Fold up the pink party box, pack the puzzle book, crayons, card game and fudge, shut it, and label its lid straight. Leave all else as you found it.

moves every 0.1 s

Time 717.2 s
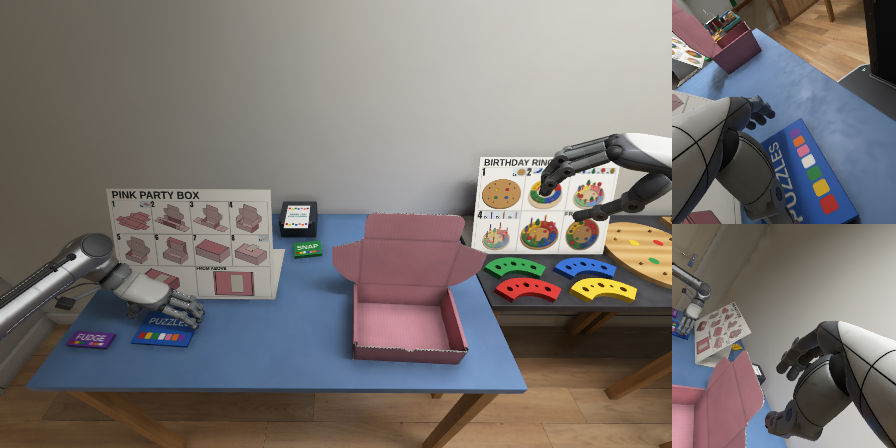C541 R589568339462588527428453550048t513519634i525583635m507583635r489584631e651526232 L395666344500600493400500507104t506535617i525363618m506363618r489363614e361600269 E500541

hold
L501500498499500500500t500496502i500504503m500504503r500504503
L501502497497500499500t500498502i500503502m500501501r500504504
L501503496496500499500t500499500i500501500r500501501
L501504497497500500500t500499503i500502502m500502502r500501501
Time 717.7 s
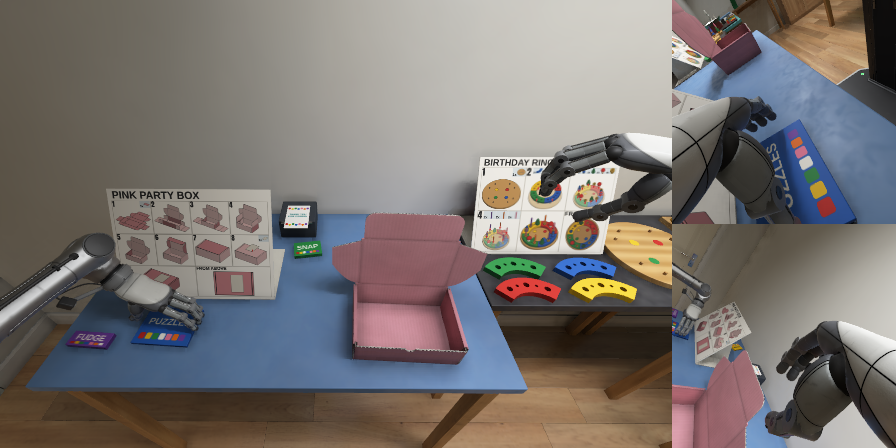C541 R589568339462588527428453550048t513519634i525583635m507583635r489584631e651526232 L395667343500599489400501507104t506533619i525366620m506365619r489366617e362601270 E500541

L500505498t499493504i500504502m500503501
L500504499t500499501i500499500m500501501
L501503499t500501500i500499500m500500501
L501503499t500502500i500499500m500500501
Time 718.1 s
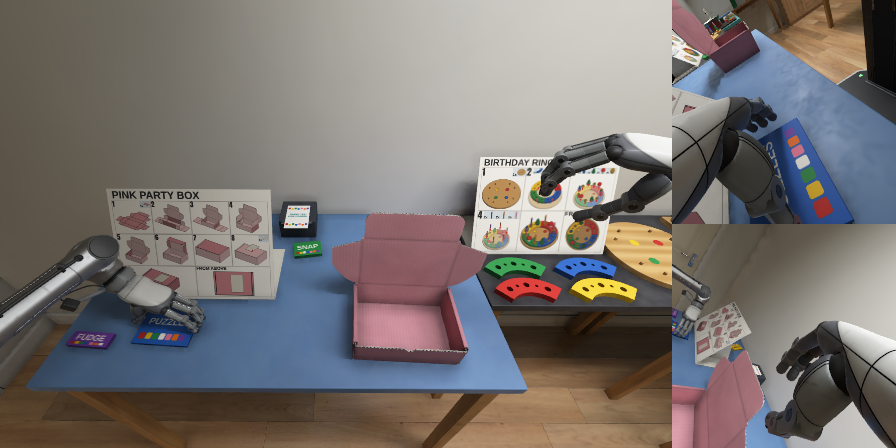C541 R589568339462588527428453550048t513519634i525583635m507583635r489584631e651526232 L396669343500599488400501507104t506531621i525366620m506366621r489366617e363602270 E500541

L500503499
L500503499
L500502499
L500502499
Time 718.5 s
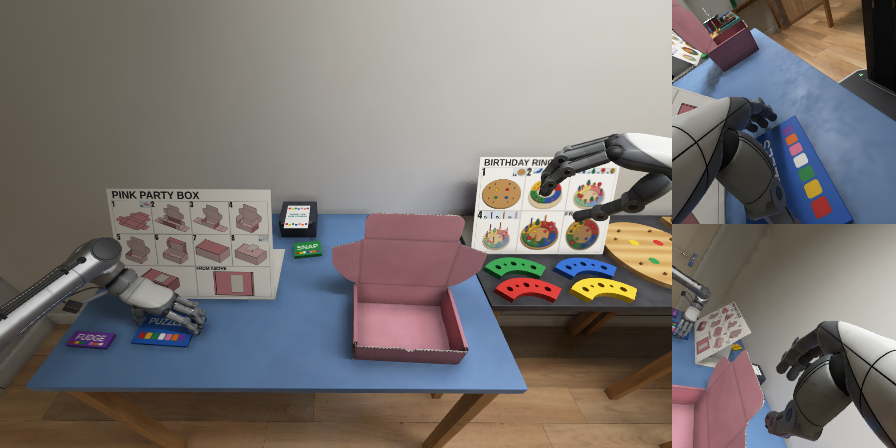C541 R589568339462588527428453550048t513519634i525583635m507583635r489584631e651526232 L396670343500599488400501507104t506531622i525367621m506367622r489366618e363603271 E500541

L500503499
L500503500
L499503500
L499503499
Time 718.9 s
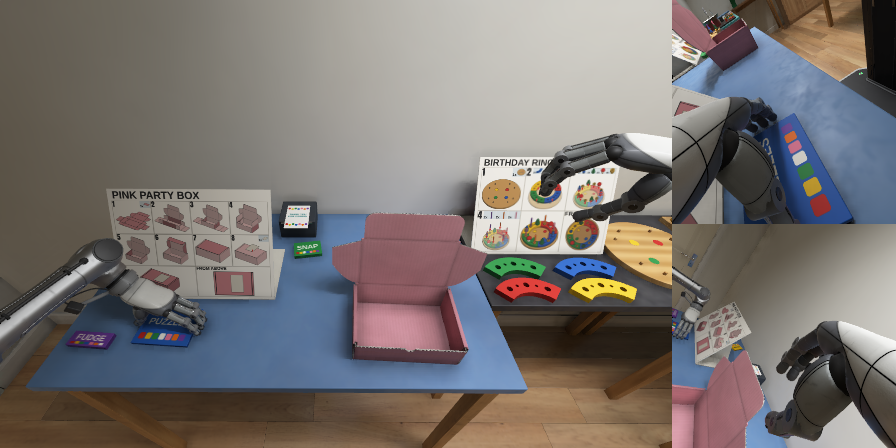C541 R589568339462588527428453550048t513519634i525583635m507583635r489584631e651526232 L395671343500599488400501507104t506532622i525367621m507366621r489366618e364603271 E500541

L500499499
Lm499502501
hold
Lm500501500
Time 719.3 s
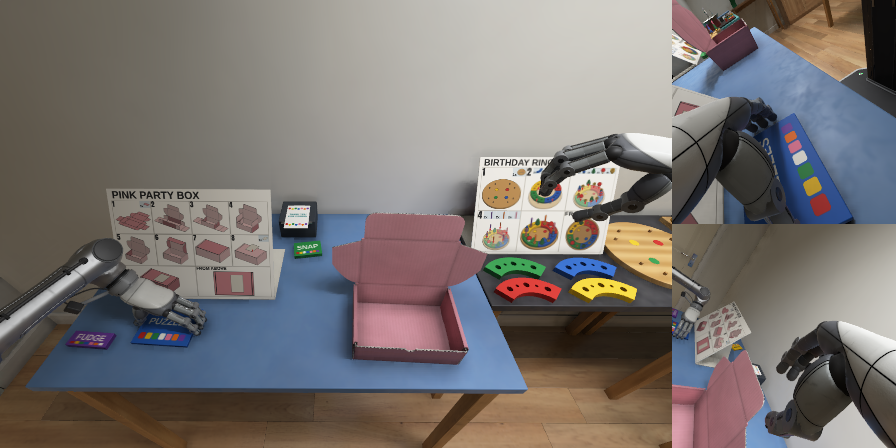C541 R589568339462588527428453550048t513519634i525583635m507583635r489584631e651526232 L396671343500599488400501507104t506532622i525367621m506367622r489366618e363603271 E500541

L500500499
hold
Lt500499502i500501501r500501501
L500501499t501495504i500504504m500504504r500504504
L500502499t501493504i500505504r500505504
Li500506504m500505504r500506504
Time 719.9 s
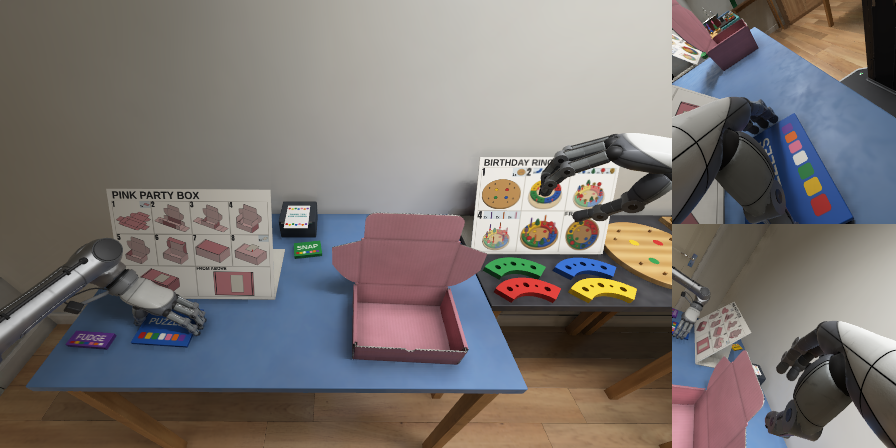C541 R589568339462588528428453550048t513519634i525583635m507583635r489584631e651526232 L395671344500599488400501507104t506531623i525371624m507368623r489370621e363603271 E500541

Lt500495502i500507504m500506504r500506504
L500504498499500500500t500501500i500506504m500507505r500505504
Lt500501500i500500499r500505504
L499504498i500499499m500508504r500507504
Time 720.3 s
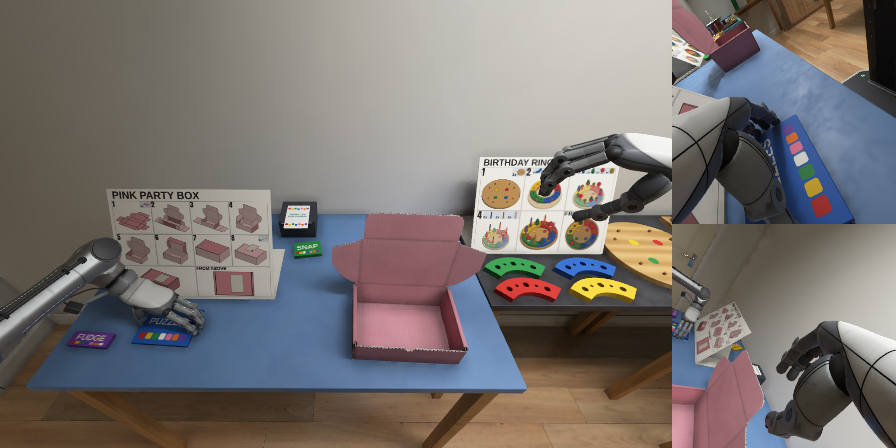C541 R589568339462588527428453550048t513519634i525583635m507583635r489584631e651526233 L396671344502599488400503507104t506532622i525375627m507369625r489374625e363603271 E500541

Lm500509504r500508504
L498503498m500509504r500508504
Lr500509504
L498504498m499509504r500504501
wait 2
L498504499m500509504
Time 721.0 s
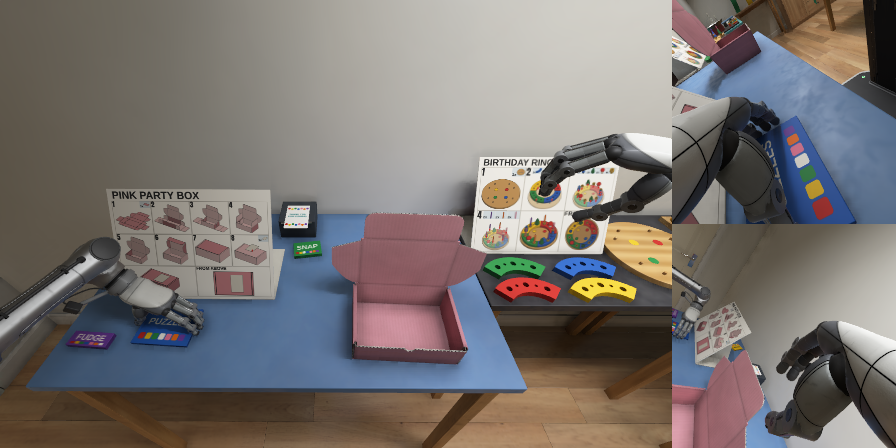C541 R589568339462588527428453550048t513519634i525583635m507583635r489584631e651526233 L396670344503599488400504507104t506532622i525373626m507371627r489377626e363603271 E500541

L498503499r500502501
hold
Lm499510505
hold
Lm499511505
Lm499512505
Lm499513505
hold
Lm499513505
hold
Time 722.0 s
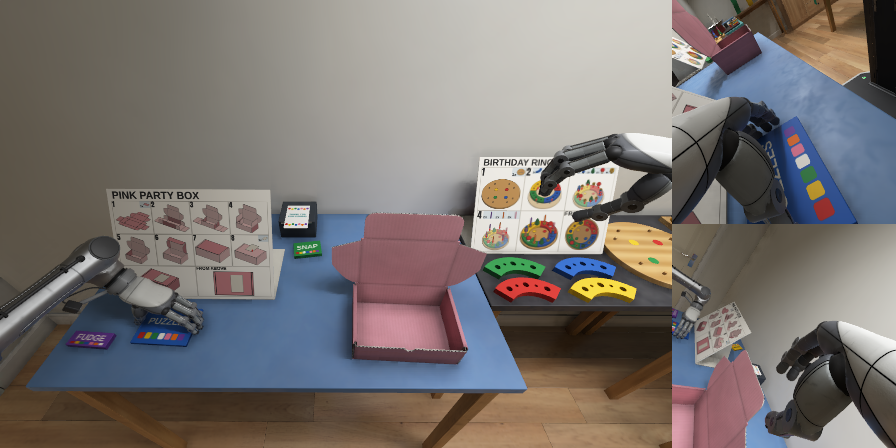C541 R589568339462588527428453550048t513519634i525583635m507583635r489584631e651526233 L396670344503599488400504507104t506532622i525373626m507371630r489377627e363603272 E500541

L498503498m499514505
L498502498
Lm500515505
L498502498
